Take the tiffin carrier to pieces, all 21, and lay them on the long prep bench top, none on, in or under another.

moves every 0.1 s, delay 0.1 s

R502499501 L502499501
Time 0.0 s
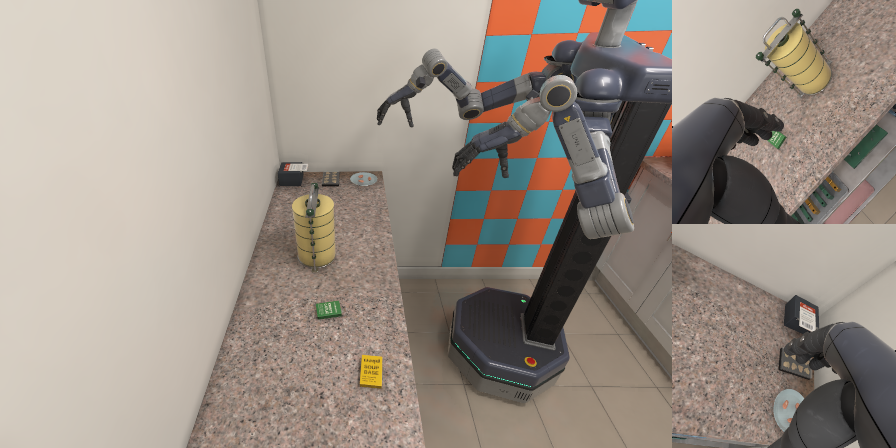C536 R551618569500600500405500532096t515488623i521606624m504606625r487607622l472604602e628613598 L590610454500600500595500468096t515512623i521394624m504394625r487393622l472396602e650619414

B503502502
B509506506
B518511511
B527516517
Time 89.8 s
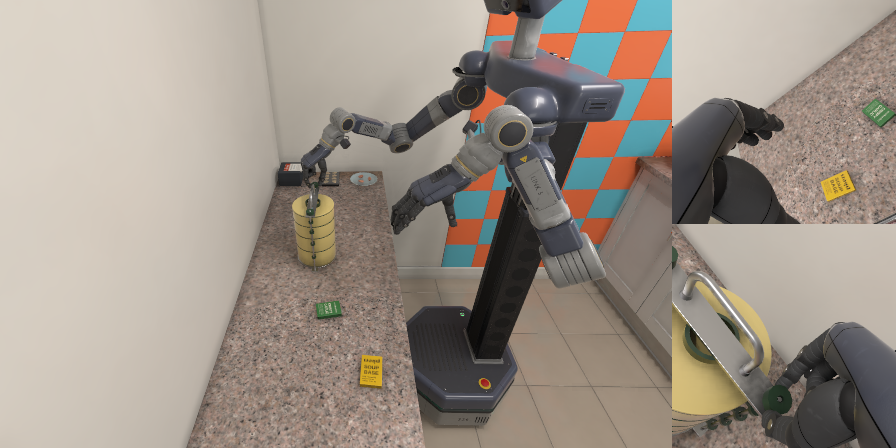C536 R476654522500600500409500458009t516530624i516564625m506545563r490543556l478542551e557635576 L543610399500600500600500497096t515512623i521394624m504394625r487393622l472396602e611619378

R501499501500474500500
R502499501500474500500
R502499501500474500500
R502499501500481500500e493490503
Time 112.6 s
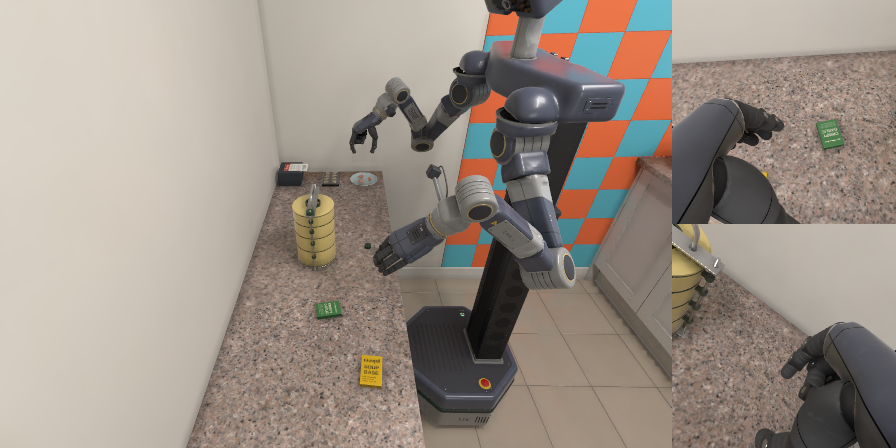C536 R521638554500600500400500505033t515514624i515580625m506544574r490540566l478539559e584643592 L532641412499584555593481531096t515512623i521394624m504394625r487393622l472396602e616646401

L486531533519488496500e499522537
L485530538519489495500e498520539
L483527543519489495500e496518541
L481522548519490496500e495517544
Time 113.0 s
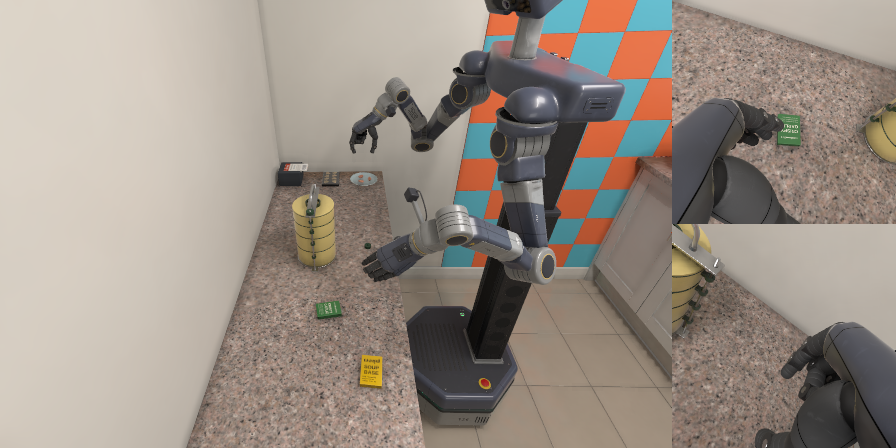C536 R521638554500600500400500505033t515514624i515580625m506544574r490540566l478539559e584643592 L526653425494566575586466538096t515512623i521394624m504394625r487393622l472396602e615654414

L480517551519491497500e493514545
L480512553518492497500e492511546
L481507553514495498500e489507548
L483503551509499501500e487504548
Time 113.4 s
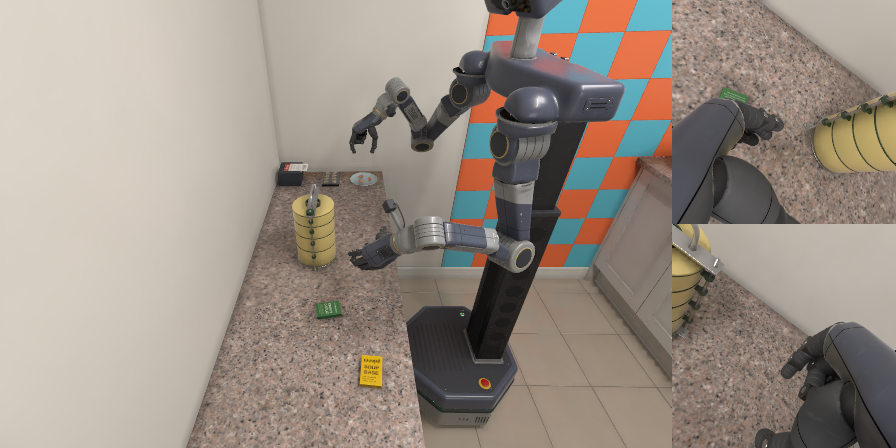C536 R521638554500600500400500505033t515514624i515580625m506544574r490540566l478539559e584643592 L515660452485540590577448536096t515512623i521394624m504394625r487393622l472396602e611661440

L485499547503502504500e485500547
L486496539496506507500e481497546
L488494528487511511500e476493544
L491495515480515513500e474491538
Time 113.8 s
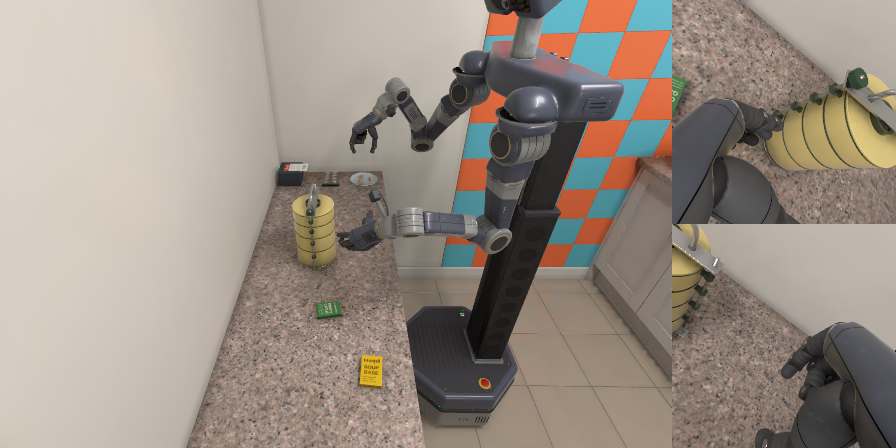C536 R521638555500600500400500505033t515514624i515580625m506544574r490540566l478539559e584643592 L509660470486537592582452531096t515512623i521394624m504394625r487393622l472396602e606660456

L494496502477516513500e474490529
L496497493476517513500e474491522
L497497488476517512500e475491517
L498496485477516510500e475490514
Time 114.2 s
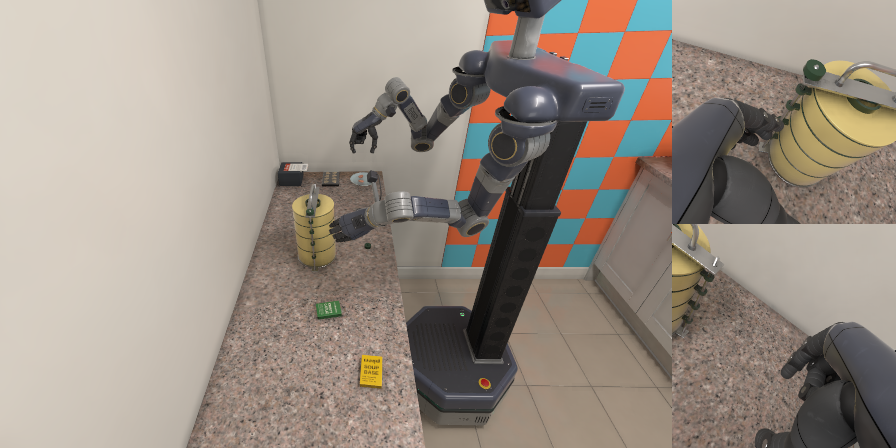C536 R521638555500600500400500505033t515514624i515580625m506544574r490540566l478539559e584643592 L505659471498567574597482519096t515512623i521394624m504394625r487393622l472396602e591655471

L498494483478515509500e475489512
L498493481479515508500e475489509
L498492479481515507500e475489506
L498491479482514506500e477489504
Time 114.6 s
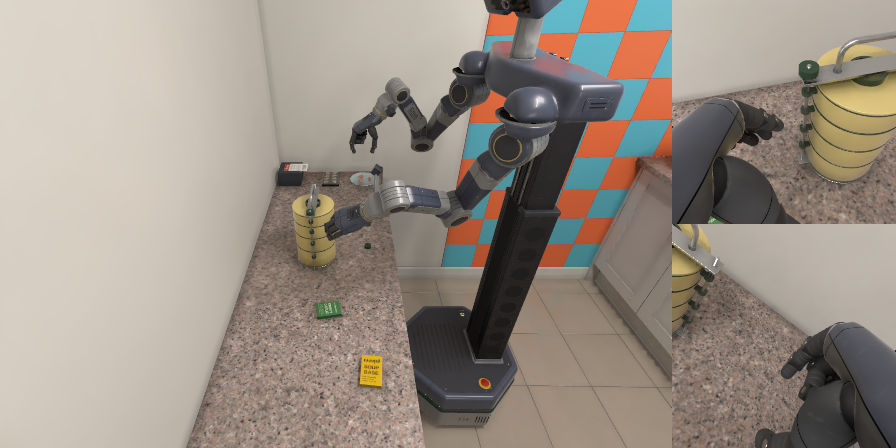C536 R521638555500600500400500505033t515514624i515580625m506544574r490540566l478539559e584643592 L504658462503588548600498499096t515512623i521394624m504394625r487393622l472396602e581650475

L499490479483512505500e478489503
L499489479484511505500e480489502
L500489479486510504500e481490501
L501490480487509503500e482490500
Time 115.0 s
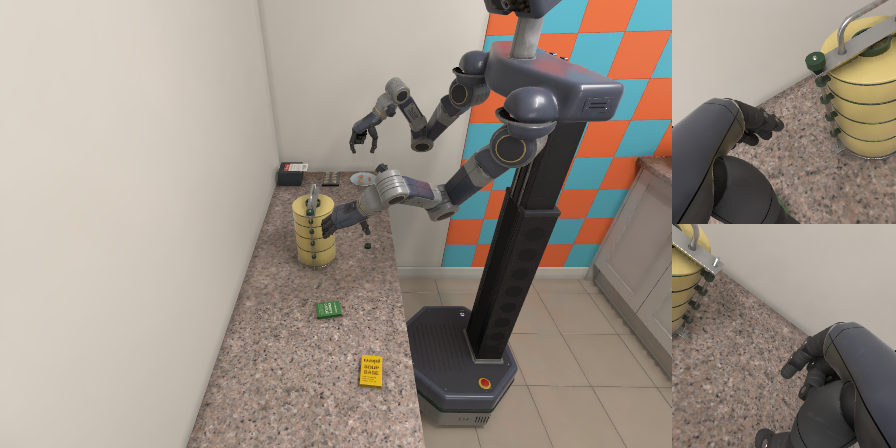C536 R521638555500600500400500505033t515514624i515580625m506544574r490540566l478539559e584643592 L503654453502596526598503482096t515512623i521394624m504394625r487393622l472396602e574647476

L501491482489509502500e484491499
L501491485491508502500e487492498
L501492487492506502500e489494498
L502494488493504501500e491495499
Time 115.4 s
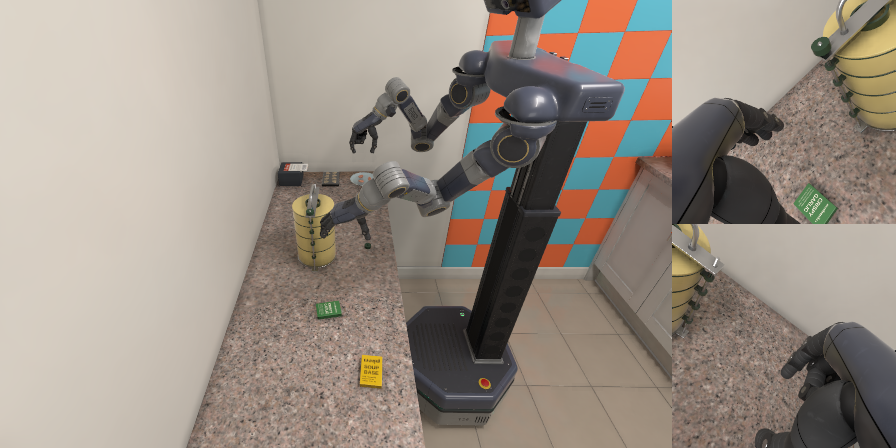C536 R521638555500600500400500505033t515514624i515580625m506544574r490540566l478539559e584643592 L503650444500600508594502467096t515512623i521394624m504394625r487393622l472396602e566643475

L502494491495503500500e493495499
L502496494497503500500e495497499
L501498496498502500500
L501499498
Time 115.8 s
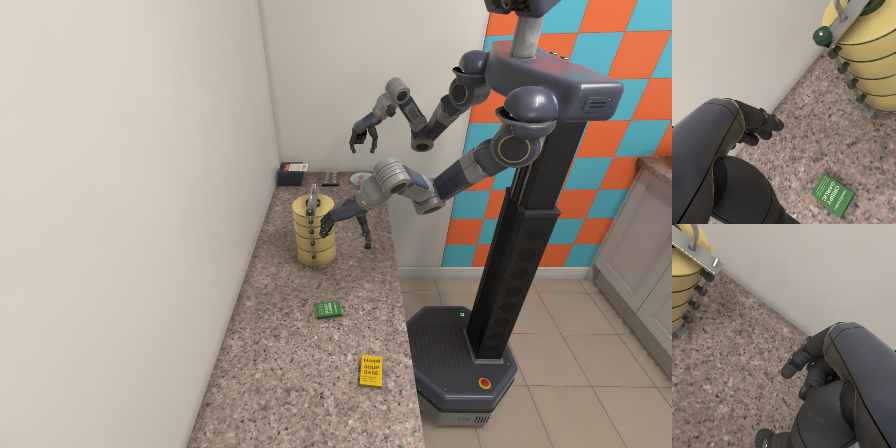C536 R521638555500600500400500505033t515514624i515580625m506544574r490540566l478539559e584643592 L503648441500600501593500463096t515512623i521394624m504394625r487393622l472396602e563641475

hold
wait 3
L502499499
hold
hold
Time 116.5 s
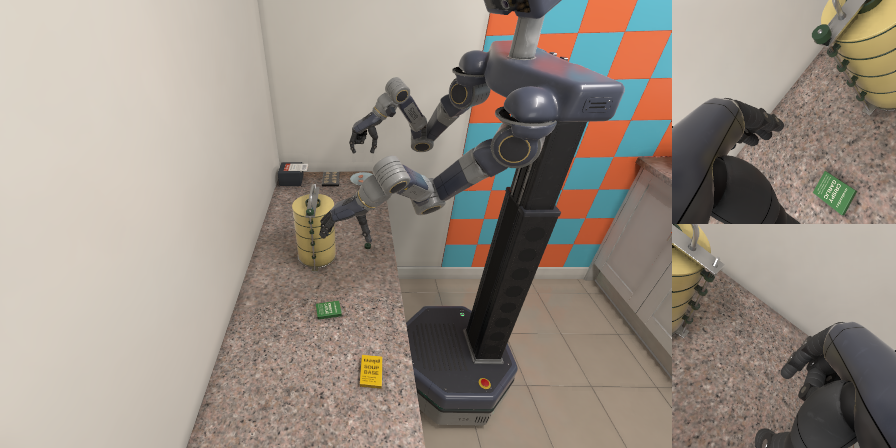C536 R521638555500600500400500505033t515514624i515580625m506544574r490540566l478539559e584643592 L503648440500600500593500462096t515512623i521394624m504394625r487393622l472396602e563641475

hold
Lm500501500
Li498500500m500515500r500508501l500501501
Li496500500m500547485r500538496l502520507
Li495500500m501555465r502563471l505552498
Lm502542453r502553450l507562471
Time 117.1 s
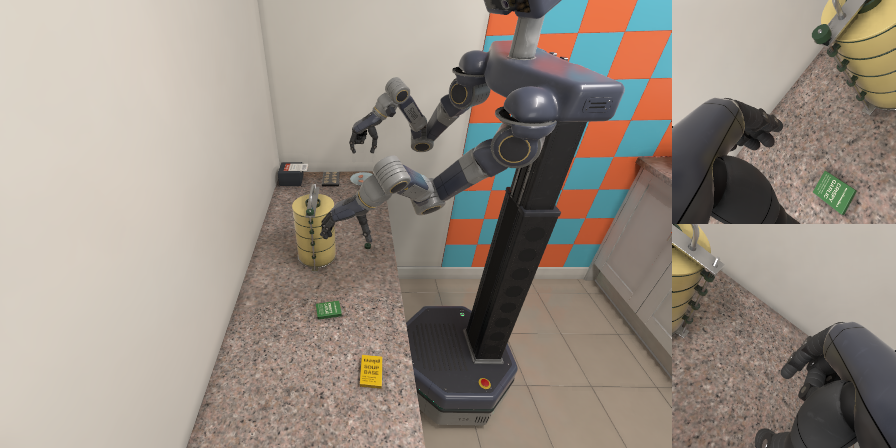C536 R521638555500600500400500505033t515514624i515580625m506544574r490540566l478539559e584643592 L503648440500600500593500463086t515512623i518395624m504428618r487419621l473408608e563641475

Li498500500m502517464r502526452l505541452
Lm501505483r501505473l502514462
Lm501501495l500500483
hold
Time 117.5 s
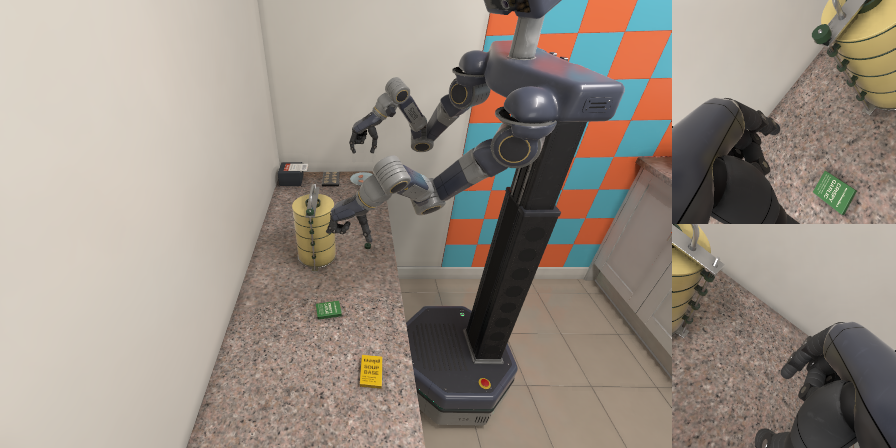C536 R521638555500600500400500505033t515514624i515580625m506544574r490540566l478539559e584643592 L503648440500600500593500463072t515512623i516395624m506456575r490460568l478462563e563641475

L499498502500502501500t500496501i500504501m500500499r500499498l501499497
L494495508500505501500t500479504i500521504m500500497r500500497
L488491515500509500500t500494501i500506501m500500499r500500499
L484488520500513500500t500496500i500503500m500500501
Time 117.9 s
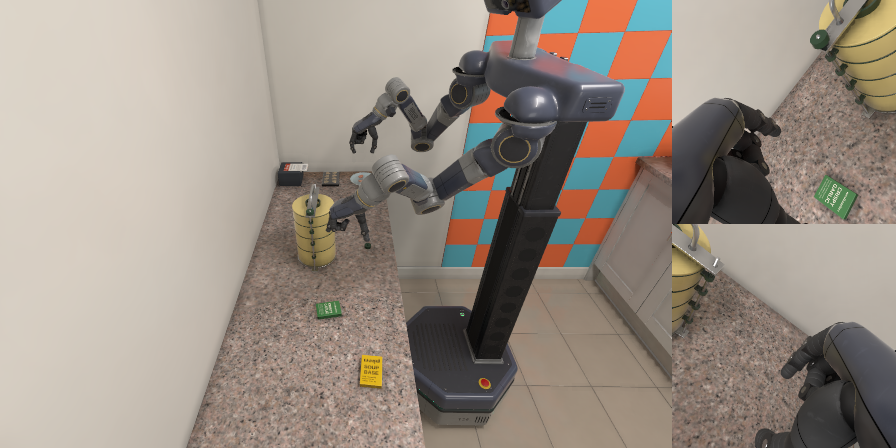C536 R521638555500600500400500505033t515514624i515580625m506544574r490540566l478539559e584643592 L501646443500600500591500457054t515501626i515407627m506456573r490460565l479461559e561639475

L481487524500515500500t500496498i500503498
L480487526500515500500t500490501i500511501m500500499r500499499
L480488527500516501500t500500499i499500500m499500500r500500501
L481490528501516501500t500497500i500503500m499500500r500500501e487483505
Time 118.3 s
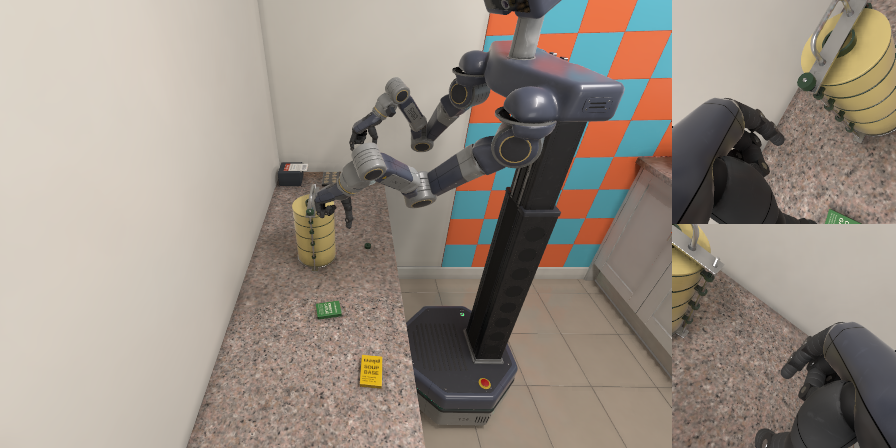C536 R521638555500600500400500505033t515514624i515580625m506544574r490540566l478539559e584643592 L492641454500600500578500438045t515495625i515413626m506456574r490460565l479461559e555633476

L481491529501516501500t500493499i500506499m500500501
L480492531500516501500t500489500
L479495532500515500500t500490500i500510500
L479499533500515500500t500497500i500505500
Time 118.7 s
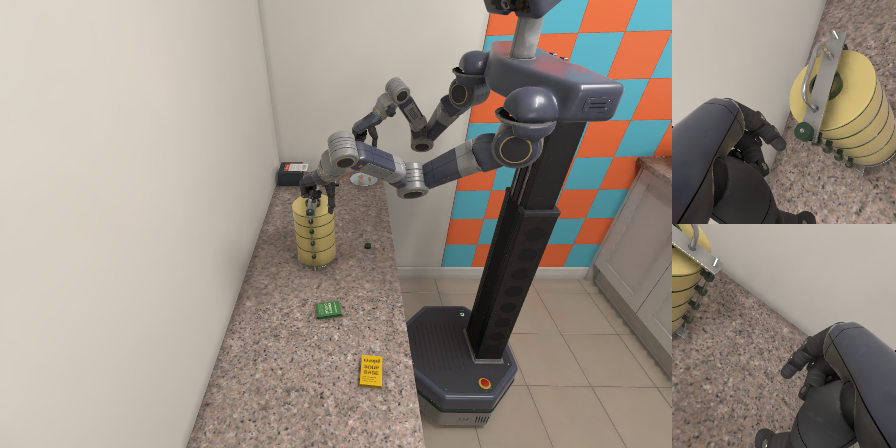C536 R521638555500600500400500505033t515514624i515580625m506544574r490540566l478539559e584643592 L484638466500600500563500422038t515490624i515417626m506456574r490460566l479461559e551628477

L483505529500514501500t500485498i501517498m500500498r500499498l500500499
L488512522501510501500t500499500i500503500m500500499r500499500l500500501
L493516514501506501500t500497500i500502500m500500501l500500501
L498516505t501491498i501509498m500500501r500501500l501500500
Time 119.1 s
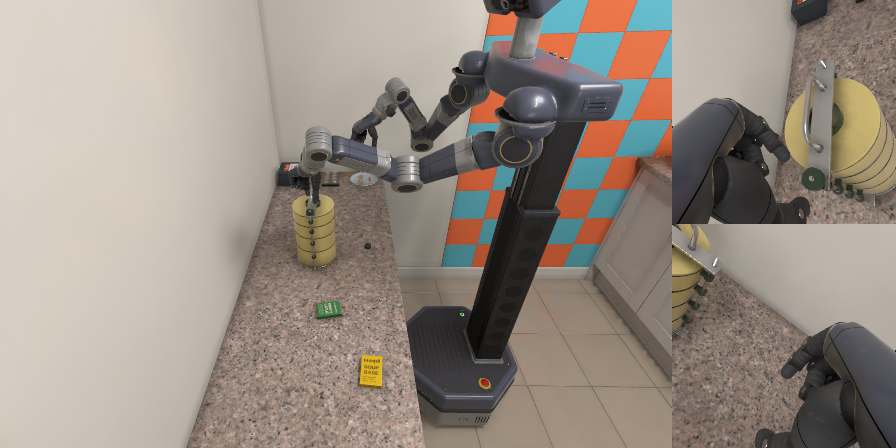C536 R521638555500600500400500505033t515514624i515580625m506544574r490540566l478539559e584643592 L475641480500600500545500411022t515480624i516428625m506456573r490459565l479461559e548623477

L501511500t502474493i503526492m500500497r500500497l500500497
Lt500497500i500502500m500500499r500501500l500500499
L501501499t499510502i498488503m500500501r500500501l500500501
L501500499
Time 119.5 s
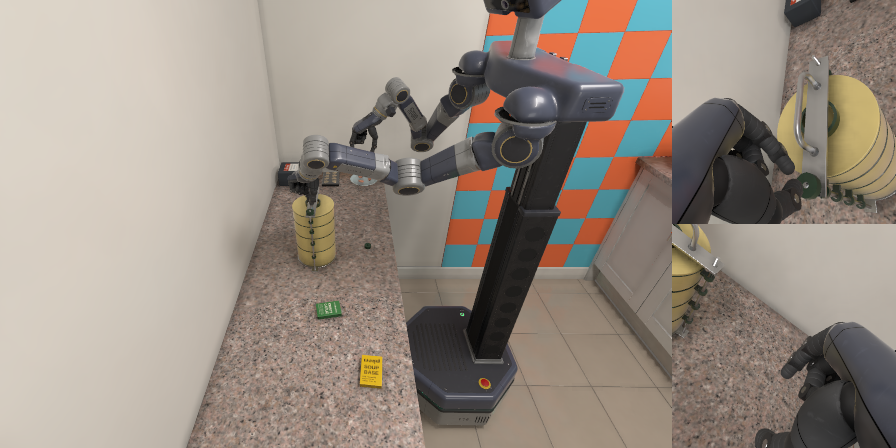C536 R521638555500600500400500505033t515514624i515580625m506544574r490540566l478539559e584643592 L475645481499600500544500410004t516468622i517440623m506457572r490460565l479461558e549625477

Li499492501
Li500497500
L502505499i500498500
L502512499t500502500i500498500e502502501
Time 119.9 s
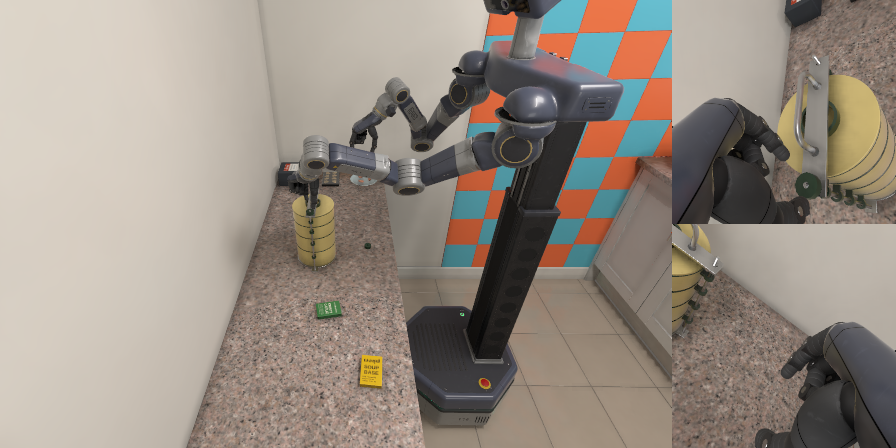C536 R521638555500600500400500505033t515514624i515580625m506544574r490540566l478539559e584643592 L475645481499600500544500410023t515480624i515427625m506456574r490460566l479461560e549626477

L501514498
L501513498t500502500i500498500
L501513499
L501513499
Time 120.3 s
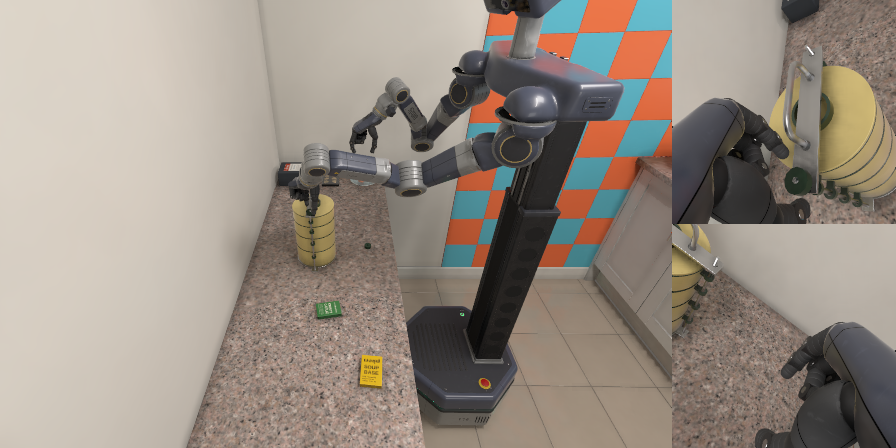C536 R521638555500600500400500505033t515514624i515580625m506544574r490540566l478539559e584643592 L475652480499600500544500410026t515481624i515425625m506456574r490460566l479461560e551628477

L501508499
hold
hold
hold
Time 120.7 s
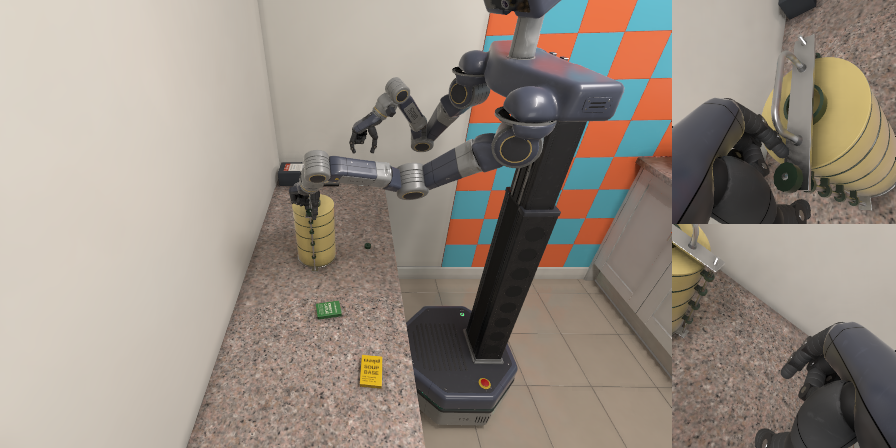C536 R521638555500600500400500505033t515514624i515580625m506544574r490540566l478539559e584643592 L475655480499600500544501410026t515482624i515424625m506456574r490460566l479461560e552629476

Lt500495500i499505500
Li500505500
Li500505500
Lt500496500i500506500
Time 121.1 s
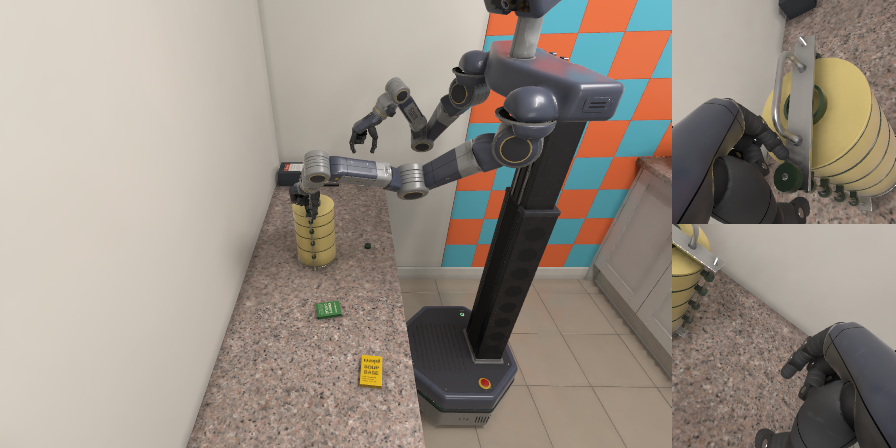C536 R521638555500600500400500505033t515514624i515580625m506544574r490540566l478539559e584643592 L475655480499600500544501410022t515478624i515427626m506456574r490460566l479461560e552629476

Li500506500
Lt500497500i500506500
Lt500497500i500506500
Lt500497500i500506500
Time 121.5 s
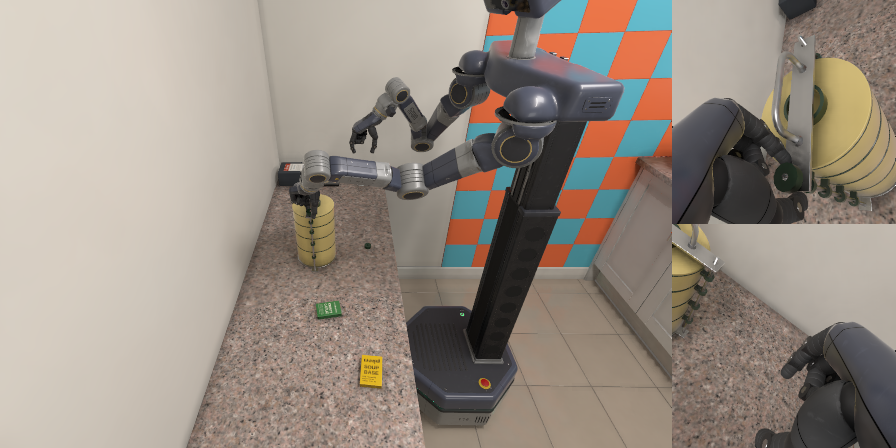C536 R521638555500600500400500505033t515514624i515580625m506544574r490540566l478539559e584643592 L475655480499600500544501410014t515474624i515434626m506456574r490460566l479461560e552629476

Lt500496500
Lt500496500i500501499
Lt500496499i501507498
Lt501490497i502514496m500500497r500500498l500500498
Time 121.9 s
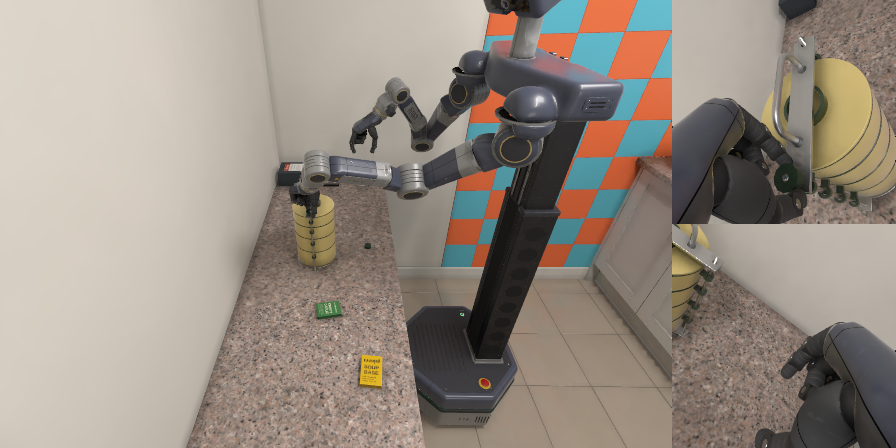C536 R521638555500600500400500505033t515514624i515580625m506544574r490540566l478539559e584643592 L475655480499600500544500410011t515473624i515436626m506456574r490460566l479461560e552629476

Lt501484495i503520493r500500497
Lm500500497l501500497
L501499498500496500500t501484495m500500497r500500497
L501499498500484500500t502483495i503518494m500500497r500500497l501499497
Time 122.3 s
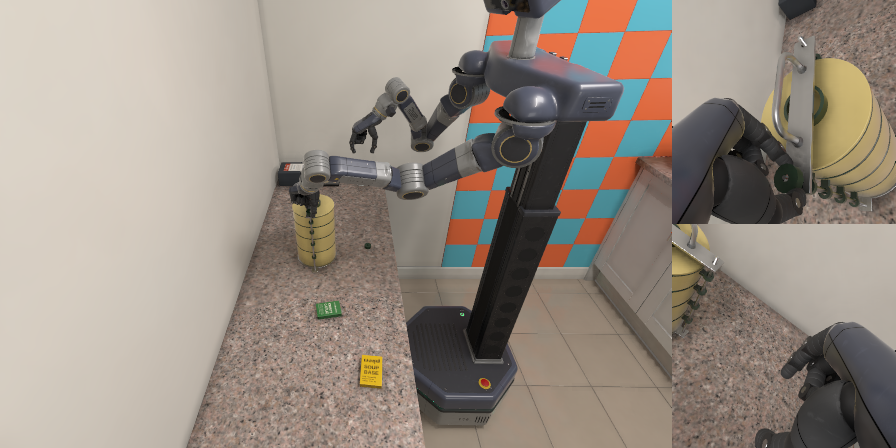C536 R521638555500600500400500505033t515514624i515580625m506544574r490540566l478539559e584643592 L475655481499600500545500411009t515472624i515438625m506456571r490460563l479461557e552629477

L501499499500474500500m500500497r500500497
L501499499500470500500
L500500498500470500500t507483495m500500497r500500497l500500498e519508515
L500500498500470500500e519506515
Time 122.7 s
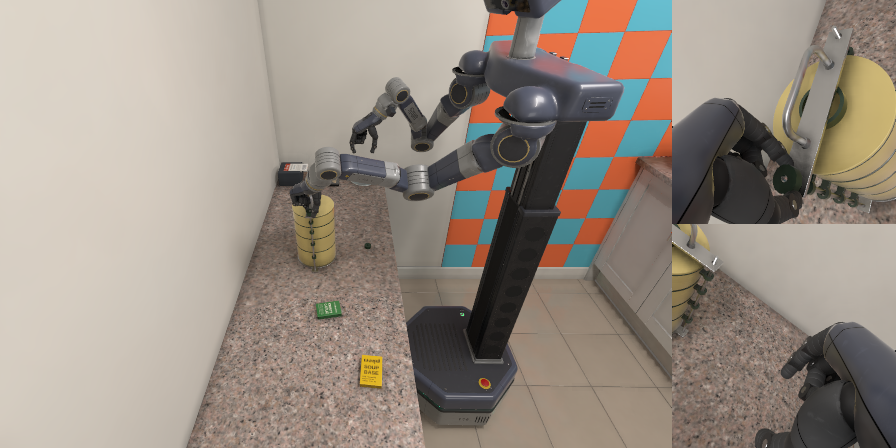C536 R521638555500600500400500505033t515514624i515580625m506544574r490540566l478539559e584643592 L475655481500600500575500434010t510472624i516439625m506456568r490460560l479460554e560634483

L500499497500471500500e518506512
L501499497500472500500t507482495i502513495m500500497r500499498l500499498e516505510
L501499496499472500500e515503510
L501499496499472501500e513501510
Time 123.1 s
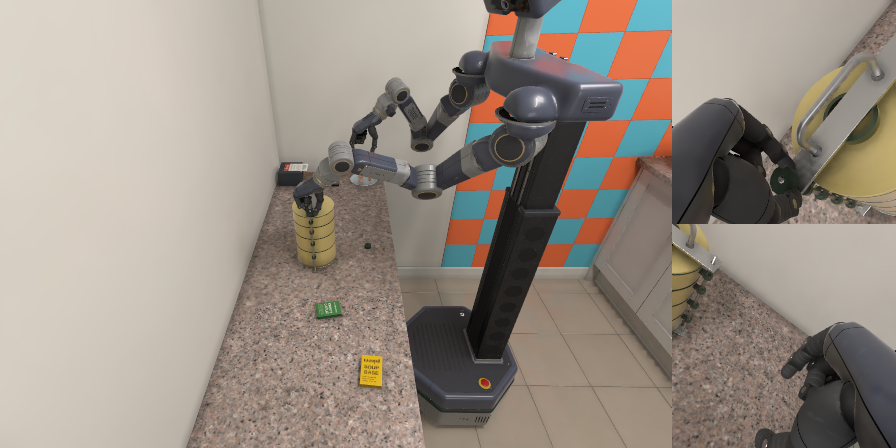C536 R521638555500600500400500505033t515514624i515580625m506544574r490540566l478539559e584643592 L475655481500600501596500472006t510471623i517443625m507456565r491460557l479459552e568636488

L501499496500473501500t511482495m500499499r499499499l500499499
L501499495500474500500t503486496i501514495
R501499498 L500499495499474499500r499498499
L501499495499474500500i501512495
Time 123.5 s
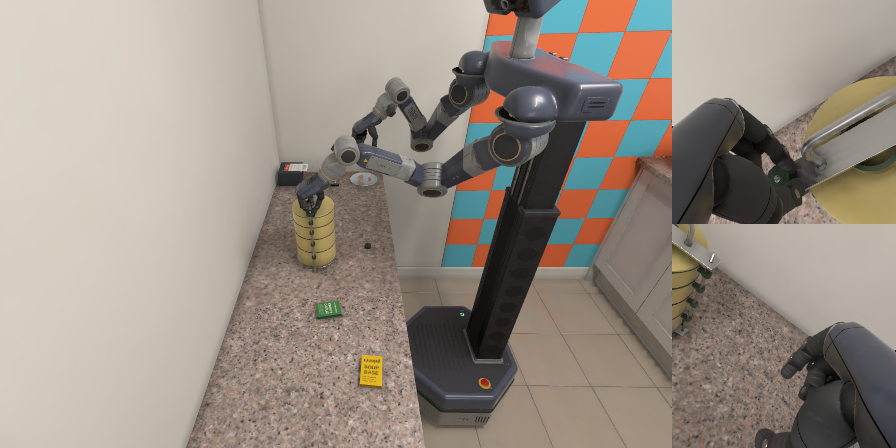C536 R521638555500600499400500505033t515514624i515580625m506544574r490540566l478539559e583643592 L475655481499600501599501512000t519462622i518447623m507455563r490459556l478458551e572635491

L502499496500475500500t498491497i501511496
L502499497500477500500
L502499498500478500500t499491497i502511496
L502499498500477499500t499491497
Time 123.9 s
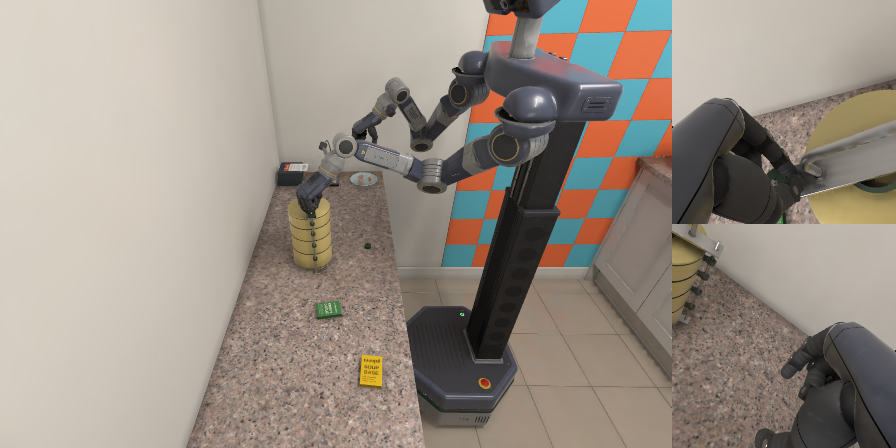C536 R521638555500600500400500505033t515514624i515580625m506544574r490540566l478539559e584643592 L474655480498600500588501547000t517461622i517449623m507455563r490457556l478458551e572633493

L502499498500478499500
L502499499500479499500t499492497i501509496
L502499498500479500500e490485505
L502498498500480500500i501509496e489485504
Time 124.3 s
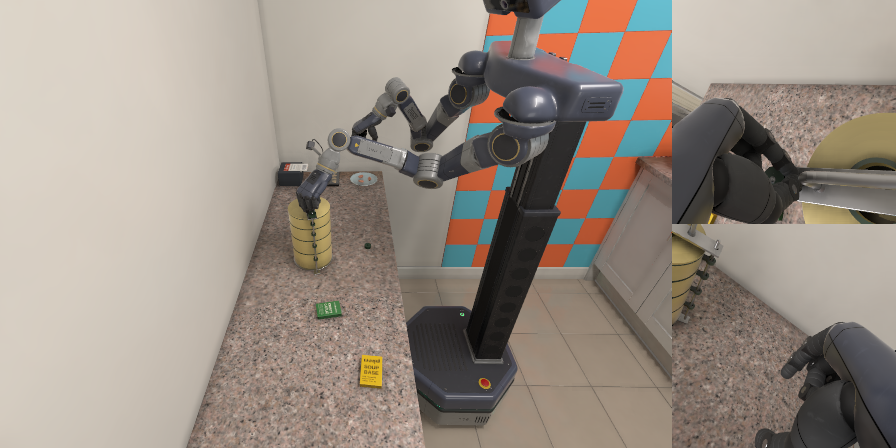C536 R521638555500600500400500505033t515514624i515580625m506544574r490540566l478539559e584643592 L474655480499600500567500574000t517460622i517451623m507455563r490457556l478458551e568628495

L503498499500483500500t500491497i502510496
L503498499500491500500
hold
Lt499506503i498494503m500501502r500500502l500501502
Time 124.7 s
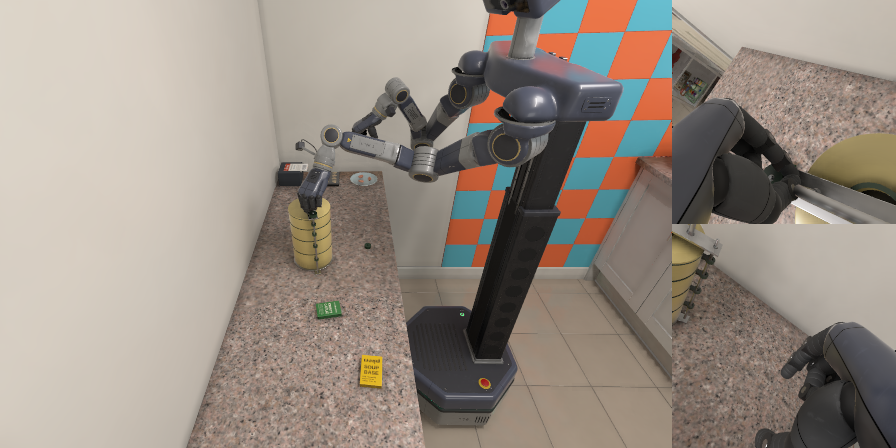C536 R521638555500600500400500505033t515514624i515580625m506544574r490540566l478539559e584643592 L475655480499600500552501586000t516459622i518452623m507455563r490457556l478458551e566625496

L501500499500500499500t499502503i498498502m500501511r500502510l501503509
Lt499500502
Lt500496500
Li500501500
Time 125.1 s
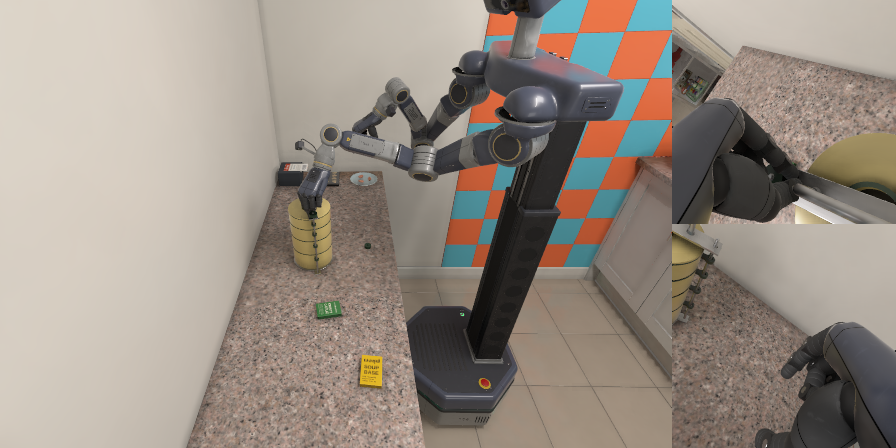C536 R521638555500600500400500505033t515514624i515580625m506544574r490540566l478539559e584643592 L475655480500600500552500586000t515462625i517449625m507456573r490459565l479461559e565625496

Lt501492497i501508497m500500499r500500499l500500499
Lt502486495i503514495m500500497r500500497l500500497
L502497498t502483494i503516494l501500497
L502493499t502484495m500500497r500500497
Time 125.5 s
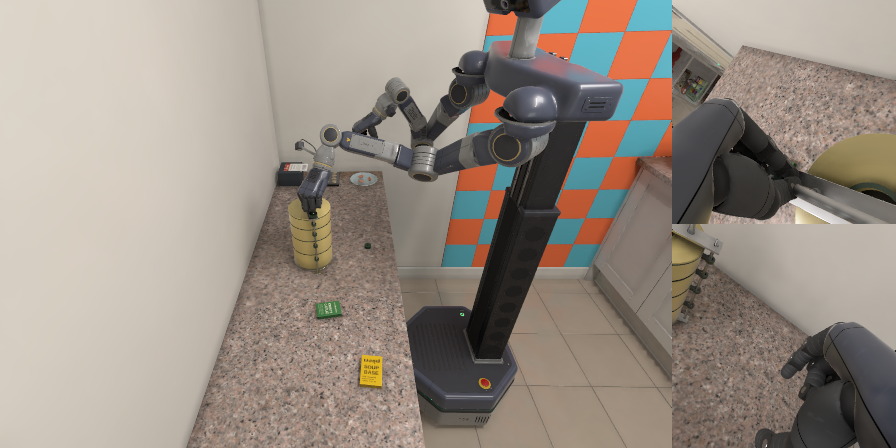C536 R521638555500600500400500505033t515514624i515580625m506544574r490540566l478539559e584643592 L475655480500600500552500586000t515460624i520452625m507456572r490459564l479461558e565625496

L501490500t501485495i500513494m500500497r500500497l501499497
L502490499t502483494i502513494m500500497l500500498
L502489498500502501500t503485495i502510496m500500499r500500499l500500499
L501489498500505500500t502490497i500503499m500500503r500500502l500500502
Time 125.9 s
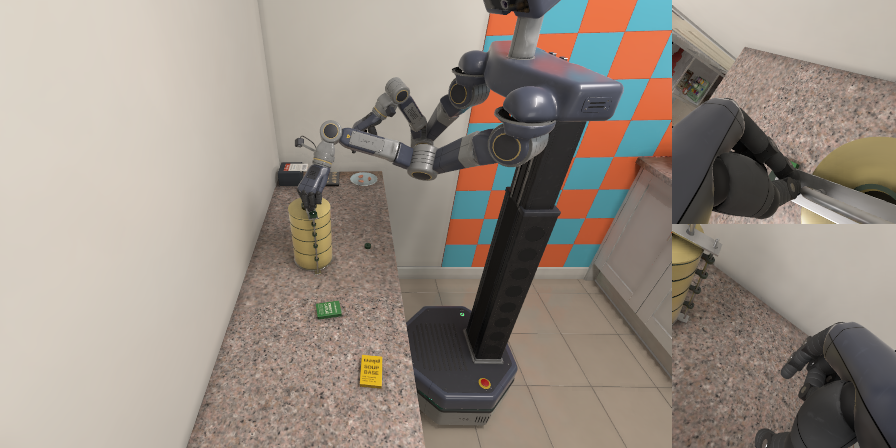C536 R521638555500600500400500505033t515514624i515580625m506544574r490540566l478539559e584643592 L475651480500600500552500586000t514461625i518454624m507456569r490459561l479461555e565624496

L501489497500509500500t502502499i498491501m500500505r500500504l500500502
L502490497500514500500t501500500i498491502m500500505l499499504
L503491497500517500500t501506500i498490500l500500503
L503490496500517500500t501502500i499496500r500500502
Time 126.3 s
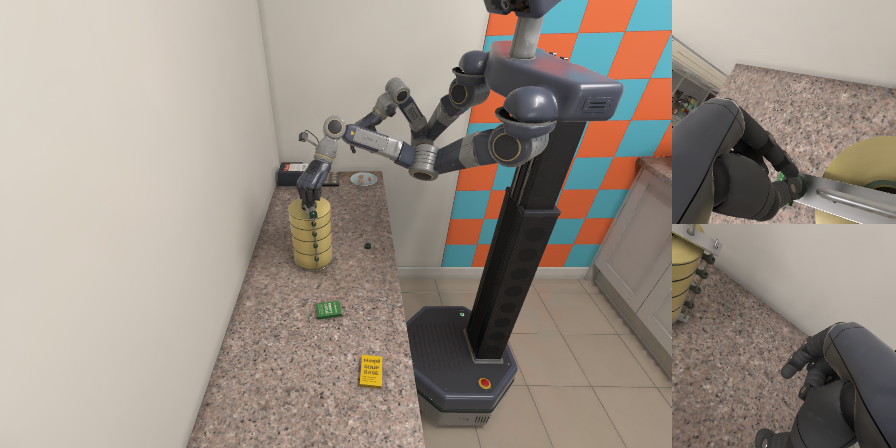C536 R521638555500600500400500505033t515514624i515580625m506544574r490540566l478539559e584643592 L475646479500600500566501575000t515462624i517446626m507456573r490459564l478460558e567625497

L503490496500517500500t500508500i498492500
L503491496500517500500t500502500i499498500e503501502
L503491496500517500500t500509500i499491500
L503490497501517500500t500501500i500499500
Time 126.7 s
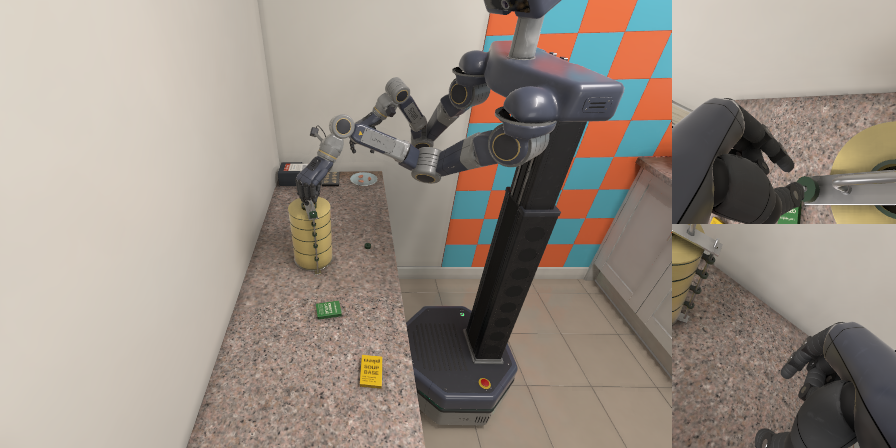C536 R521638555500600500400500505033t515514624i515580625m506544574r490540566l478539559e584643592 L476642478500600499583500556005t515467624i515439626m507456574r490460566l479461559e569626497

L503490496501517500500t500508500i500492500
L503491496500517500500i500494500
L503494497500512500500
hold
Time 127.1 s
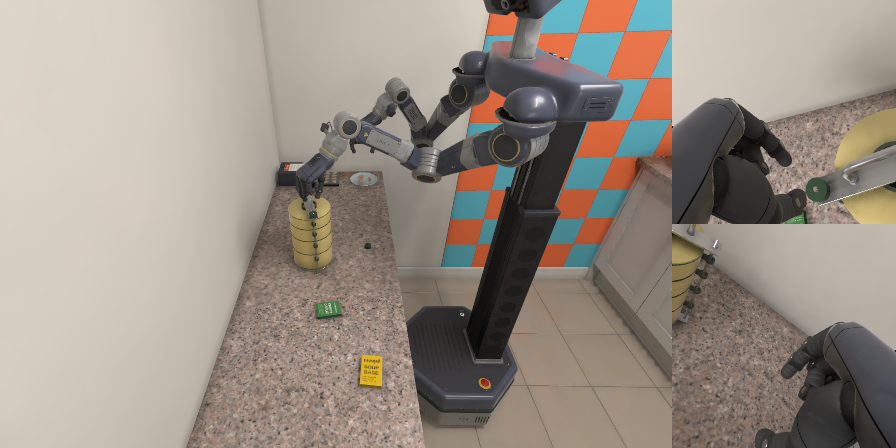C536 R521638555500600500400500505033t515514624i515580625m506544574r490540566l478539559e584643592 L477638477500600500595500533016t515475624i515431625m507456574r490460566l479461559e568626496

hold
L501499499
hold
Lt500502501i500497501m499500502
Lt500511502i501487502m499499515
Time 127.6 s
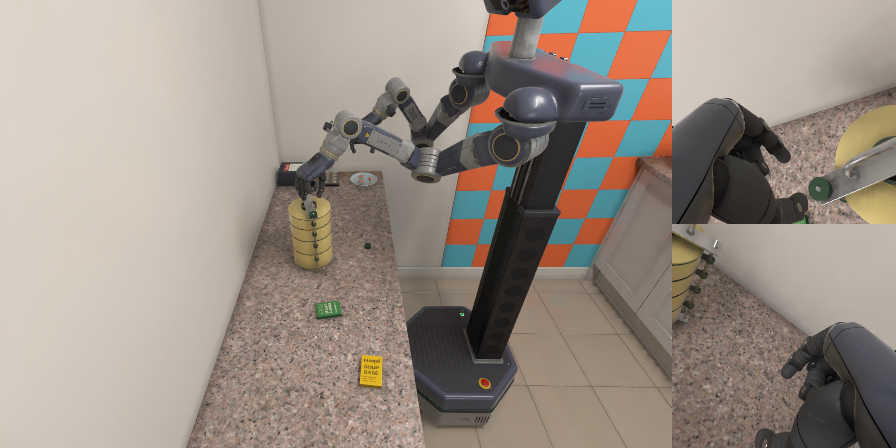C536 R521638555500600500400500505033t515514624i515580625m506544574r490540566l478539559e584643592 L477638477500600500595500531018t515476624i515430626m506456574r490460566l479461559e568626496

Lt500524501i503476501m498482538
Lt500530498i507471498m499452546
Lt500525497i506478497m501441533
Li505488497m502461512
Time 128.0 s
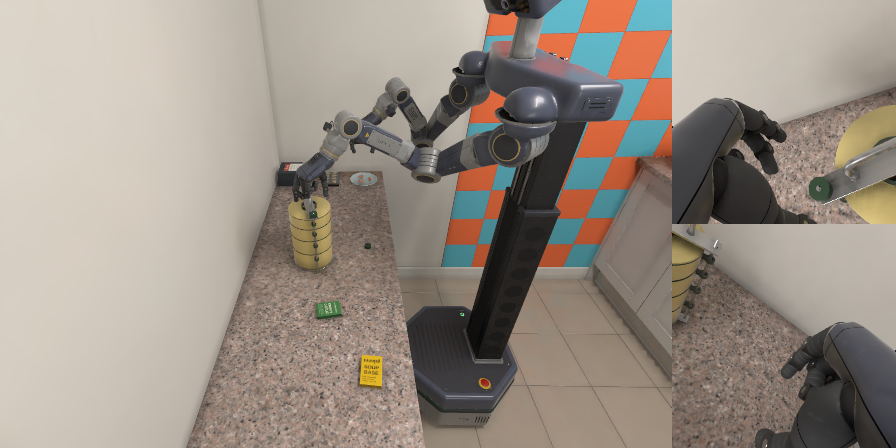C536 R521638555500600500400500505033t515514624i515580625m506544574r490540566l478539559e584643592 L477638477500600500595500531084t515506624i521399625m505415624r490460566l479461559e568626496

Lm502479501
hold
Lm500495500
hold
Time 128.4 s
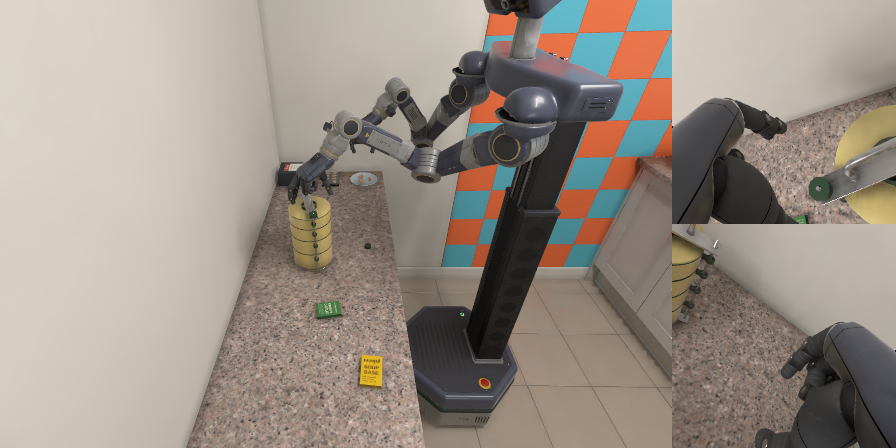C536 R521638555500600500400500505033t515514624i515580625m506544574r490540566l478539559e584643592 L477638477500600500595500531096t515512623i523399626m507394625r490460566l479461559e568626496

Rt500497501i501504501m499500504
Rt500489502i503513502m499504522
Rt500481500i505517501m498527543
Rt500479498i506520498m500552544
Rt500485497i506513497m501555526
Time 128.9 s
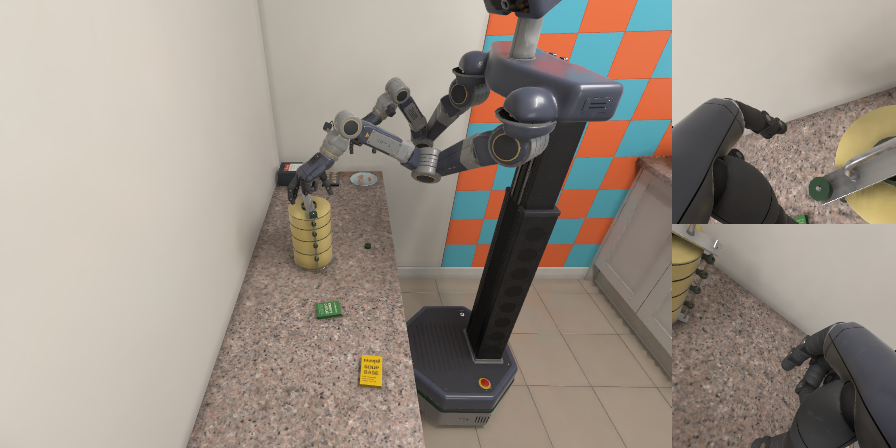C536 R521638555500600500400500505052t515503626i518593627m505548599r490540566l478539559e584643592 L477638477500600500595500531096t515512623i523399626m506394625r490460566l479461559e568626496

Rm502535507
Rm501517500
hold
hold
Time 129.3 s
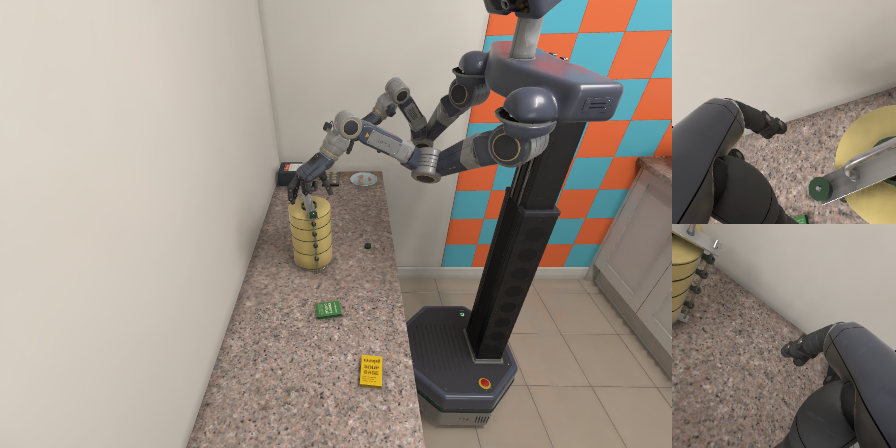C536 R521638555500600500400500505096t515488623i523601626m506605625r490540566l478539559e584643592 L477638477500600500595500531096t515512623i523399626m506394625r490460566l479461559e568626496

hold
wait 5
R494500495500496500500t500502501i500502499m500497500 L501501499500507500500t500499500i501499499m500502500
R486500490500492500500t500507502i500499500m500496500 L501503499500515500500m500501500
R479499486500489500500i500498500m500495500 L501504498500518500500t500491503i500503501m500506501r500500499l500500499
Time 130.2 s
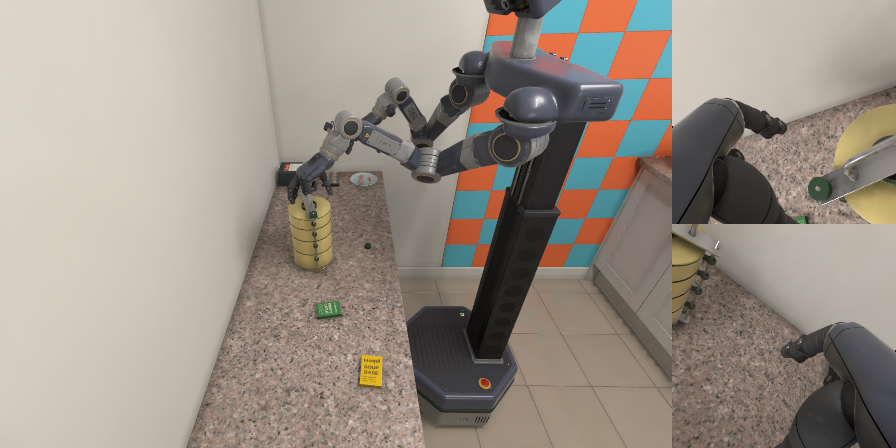C536 R519638554500600500400500501096t515489623i523600626m506605625r490540566l478539559e582642592 L477638477500600500597500524096t515511623i523400626m506395625r490460566l479461559e567627496

R474499482500486501500t500507501i501496499m500492500 L501504498500518501500t500491501i500502499m500507500r500500501l500500501
R471498480500484501500t500505500i501496498m500490500 L502503499500517501500i500506499m500512500e497500497
R471498480500484501500t500507500 L502503499500517500500t500493500i500506499m500511500r500500501l500500501
R470498480500484501500t500510500i500493499m500494500 L502502499501517500500t500494500i500505499m500505500
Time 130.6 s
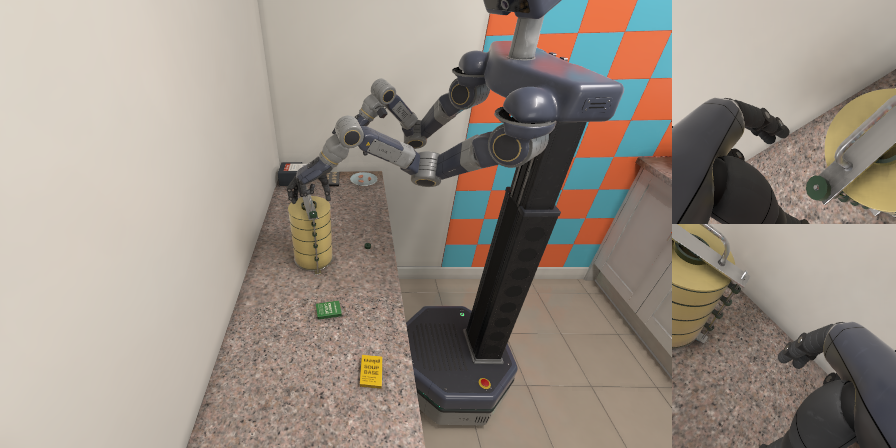C536 R506638546500600500402500479081t515498625i524593626m506595625r490540566l478539559e573637592 L477640477499600499600501497081t515502625i523407626m506405625r490460566l479461560e566628494

R469498480500484500500t500504500i500500501m500497500r500500499e477483498 L502503498501517500500t500494501i500499500m500501500r500500499l500500499
R470498480500484500500i500496500m500497500r500501500e477483497 L501503498500517500500t500499500i500501500m500503500
R471499480500483501500t500507500i500490500m500490500e478485494 L502504499500517500500t500492500i500509500m500509500
R471499480500483501500t500510500i500491500m500488500r500500501 L502504499501517500500m500512500
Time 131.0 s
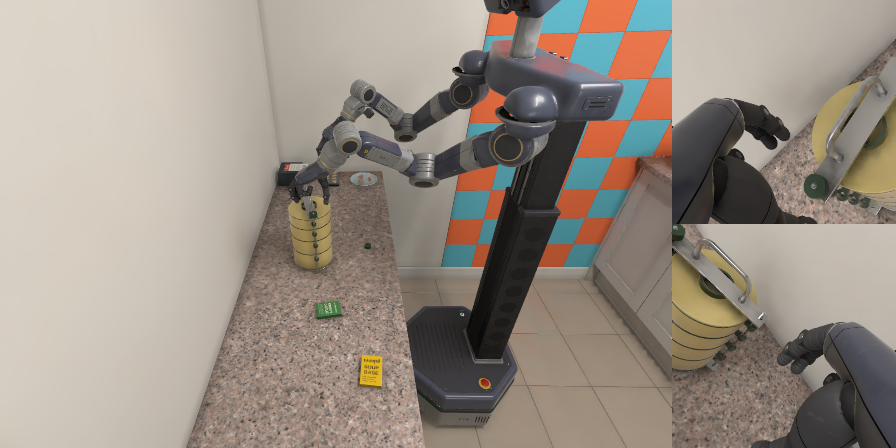C536 R492637538501600500411501455070t515504625i524589626m506590625r490540566l478539559e562629590 L477642477499600500595500470072t515496625i523409626m506410626r490460566l479461559e563628491

R471499480500484501500t500510500i500489500m500488500 L502505499500517500500t500492500i500510500m500512500r500500501
R472500480499484501500t500509500i500489500m500488500 L501507499500516500500t500492500i500510500m500505500
R475502480499484501500t500509500i500488500m500489500 L501510499500515500500t500492500i500505500m500506500
R479504480500484501500t500510500i500494500m500495500 L502512499500509500500t500493500i500505500
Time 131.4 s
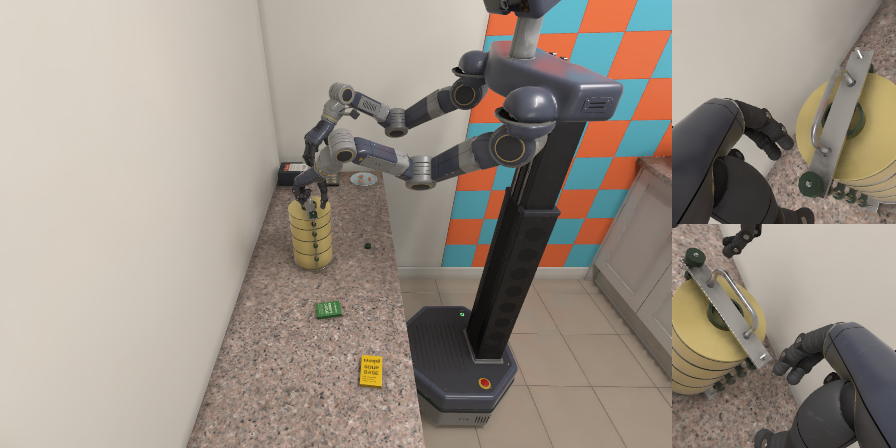C536 R479638529501600500425501434043t515516625i524574626m506574625r490540566l478539559e552623584 L477645477499600500585500447048t515486625i523423626m506422626r490460566l479461559e560629487

R482506480500484501500t500509500i500495500m500495500 L502512499t500498499i500504499m500505499r500500499
R485507480500484501500t500504499i500495499m500496499r500500499 L502507499501500500500t500498500i500502500m500502500r500500499
R487508481500485501500t500502500i500498500m500497500 Lt500499500r501500500
R491512486500489501500t500503499i500498499 L501499499r500500501
